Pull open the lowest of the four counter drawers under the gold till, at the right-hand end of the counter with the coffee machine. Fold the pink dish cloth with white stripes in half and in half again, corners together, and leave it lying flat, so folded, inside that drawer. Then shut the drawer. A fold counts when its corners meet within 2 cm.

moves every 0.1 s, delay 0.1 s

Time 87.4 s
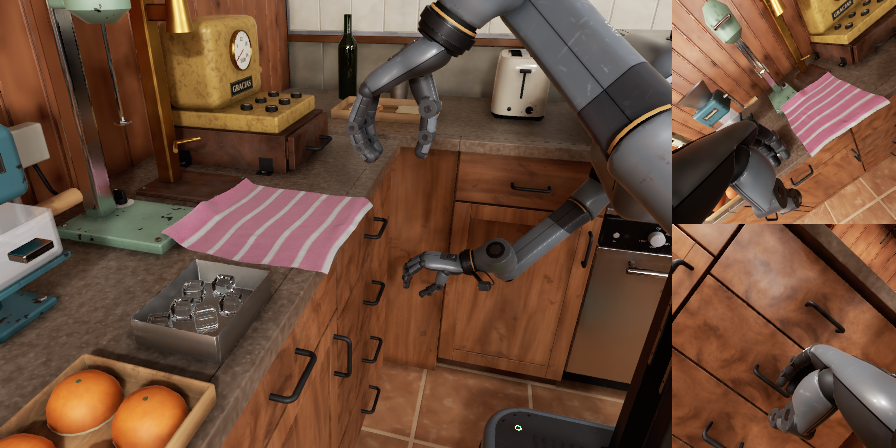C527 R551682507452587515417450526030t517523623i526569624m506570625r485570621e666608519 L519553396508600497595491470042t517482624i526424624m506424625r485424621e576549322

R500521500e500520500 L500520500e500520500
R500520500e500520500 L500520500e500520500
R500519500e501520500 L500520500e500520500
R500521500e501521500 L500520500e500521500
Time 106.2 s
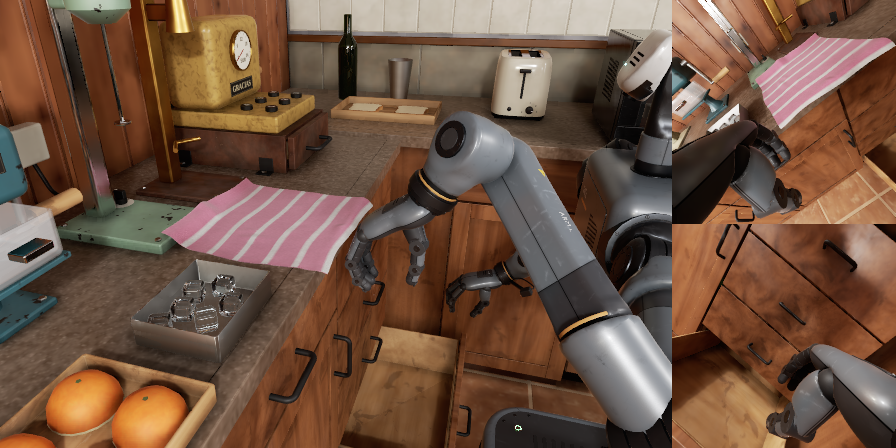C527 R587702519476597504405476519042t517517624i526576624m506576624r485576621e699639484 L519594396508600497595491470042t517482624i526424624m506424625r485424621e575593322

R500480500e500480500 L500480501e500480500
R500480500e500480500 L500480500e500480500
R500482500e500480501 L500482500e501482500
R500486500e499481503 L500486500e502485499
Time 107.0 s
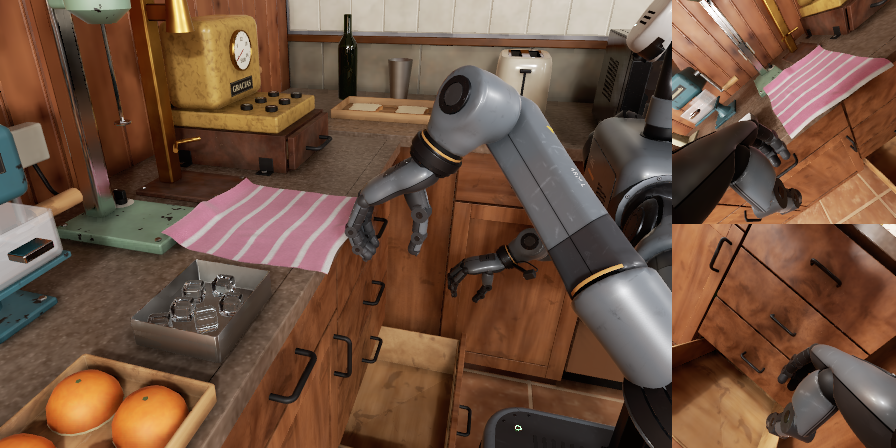C527 R587693519476597504405476519042t517517624i526576624m506576624r485576621e699627485 L519584396508600497595491470042t517482624i526424624m506424625r485424621e575582322

hold
hold
R499498500
R495494500501499502500
R488486500501498506500
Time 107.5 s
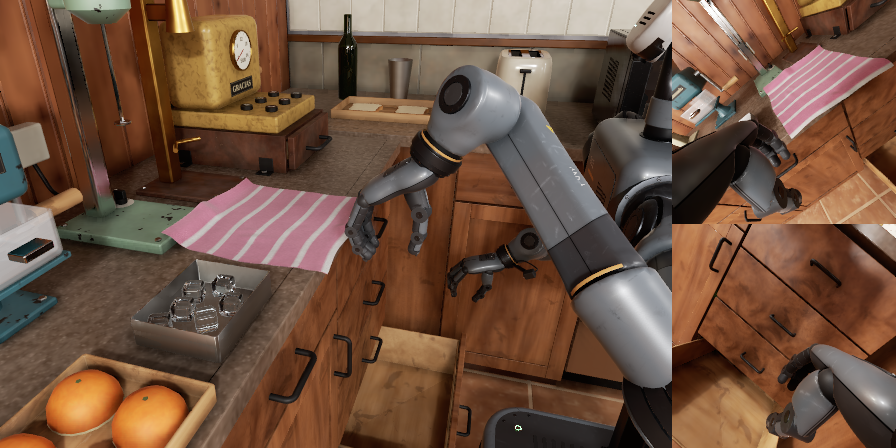C527 R585691519474596505405473518042t517517624i526576624m506576624r485576621e699627485 L519584396508600497595491470042t517482624i526424624m506424625r485424621e575582322

R481477500502498510500
R476469501503498513500e498503510
R473462501503498516500e497503512
R471455502503499518500e497503517
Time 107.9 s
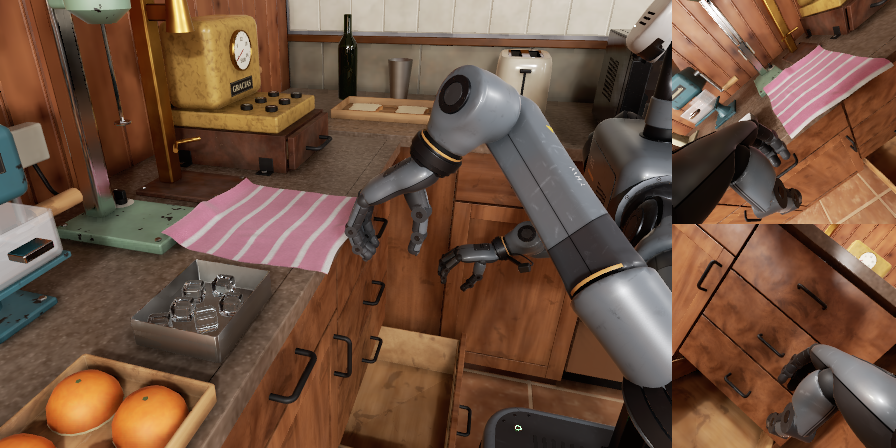C527 R575678520457590507411456514042t517517624i526576624m506576624r485576621e699628490 L519584396508600497595491470042t517482624i526424624m506424625r485424621e575582322

R471451505503501518500e497503521
R474450507503503518500e496502523
R477451510502505517500e495501525
R480456512500506514500e493502527
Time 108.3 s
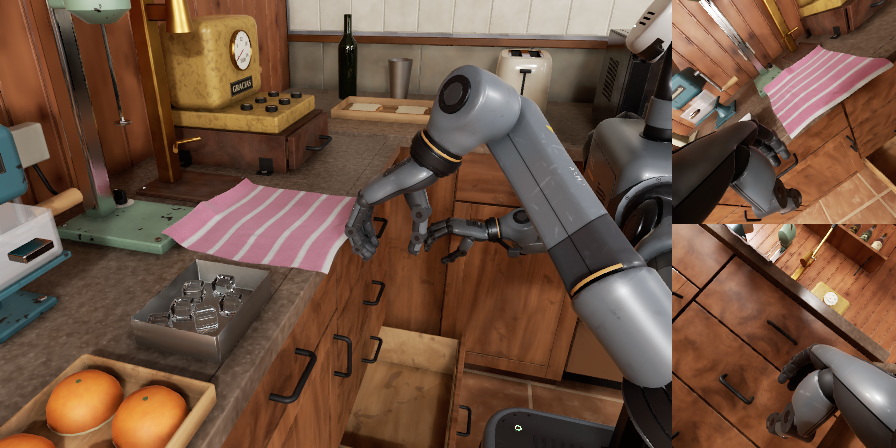C527 R562654524434574513428432516042t517517624i526576624m506576624r485576621e697629500 L519584396508600497595491470042t517482624i526424624m506424625r485424621e575582322

R483462514499507510500e491502525
R487472515497509506500e491501524
R490485513496509500500e491500524
R492495511496507496500e490500523
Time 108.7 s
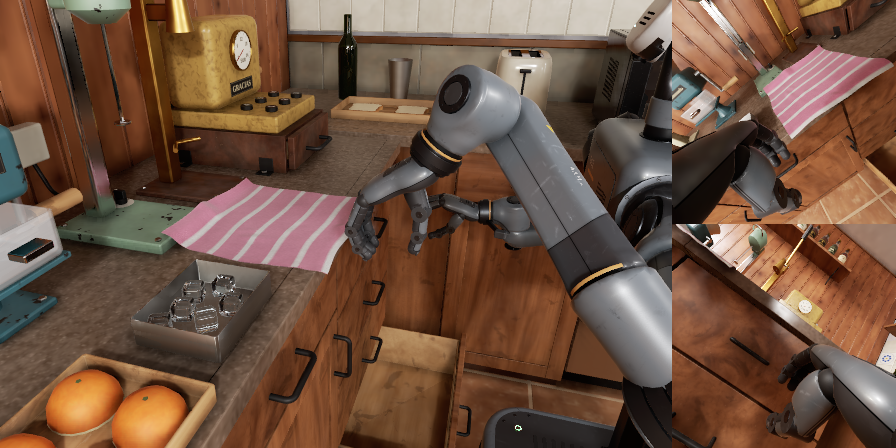C527 R556644530432571518435429527042t517517624i526576624m506576624r485576621e693629511 L519584396508600497595491470042t517482624i526424624m506424625r485424621e575582322

R495505507496505491500e490499522
R498513503496504487500e491497522
R501519498495502485500e491496521
R504522494496499484500e492495520
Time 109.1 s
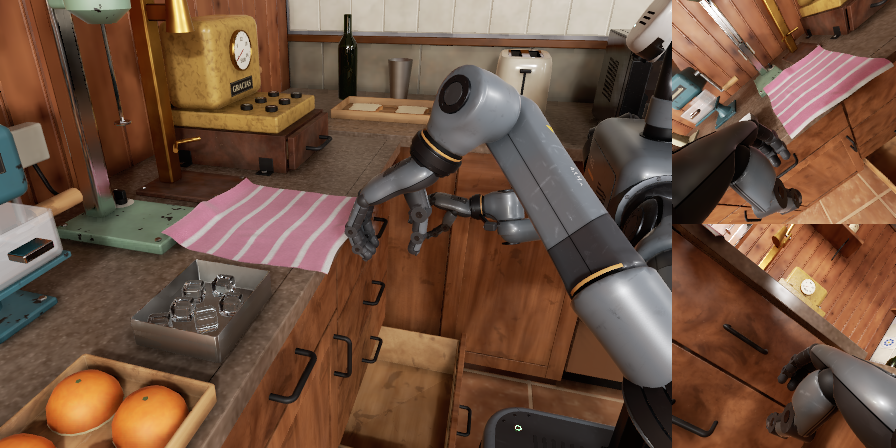C527 R556651531447584516423445534042t517517624i526576624m506576624r485576621e689628521 L519584396508600497595491470042t517482624i526424624m506424625r485424621e575582322

R506523491497497483500e492496518
R507522489497496483500e492496515
R508519489498496485500e493496513
R508516490498496488500e495496511
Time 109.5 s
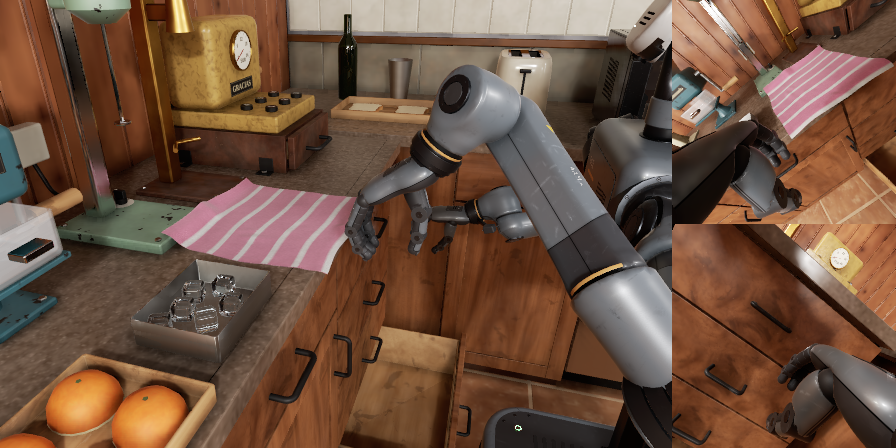C527 R560660526468594510411466531042t517517624i526576624m506576624r485576621e686626528 L519584396508600497595491470042t517482624i526424624m506424625r485424621e575582322

R506511493499497492500e496497508
R504506496499498495500e498498505
R502502498e499499502
R500500499
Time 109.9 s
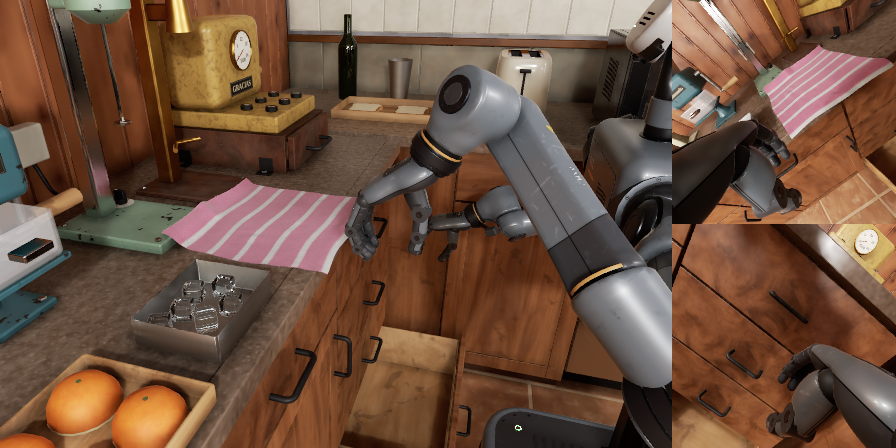C527 R562663524474596508408472529042t517517624i526576624m506576624r485576621e685625530 L519584396508600497595491470042t517482624i526424624m506424625r485424621e575582322

hold
hold
R497498495500500499500
R494496489
R489492480500500498500
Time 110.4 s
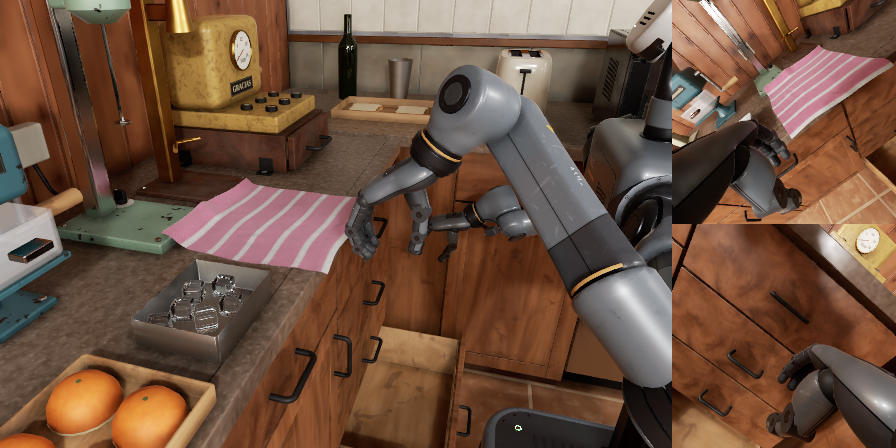C527 R561662523474596508408473529042t517517624i526576624m506576624r485576621e683627530 L519584396508600497595491470042t517482624i526424624m506424625r485424621e575582322

R484490471499500496500
R480488464498499495500
R477486460498499495500
R476485458499500495500
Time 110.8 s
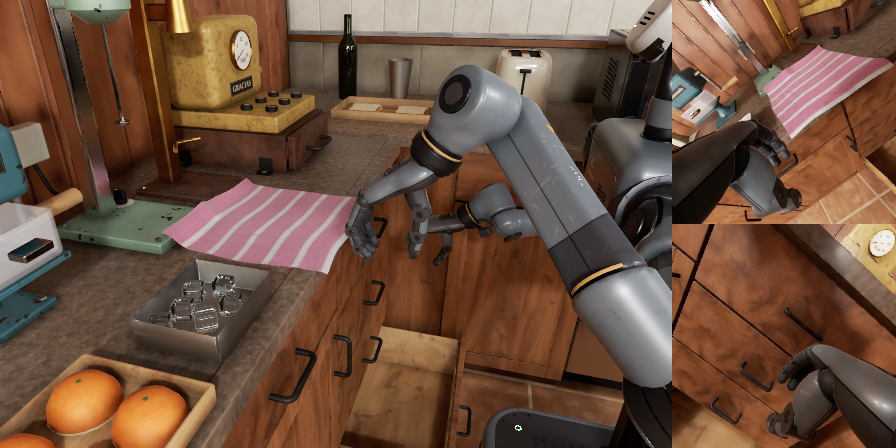C527 R552657507481598506406480529042t517517624i526576624m506576624r485576621e666637530 L519584396508600497595491470042t517482624i526424624m506424625r485424621e575582322

R476485457499500495500
R476484457498500495500
R477483459498500495500
R480478463498499494500e443506480
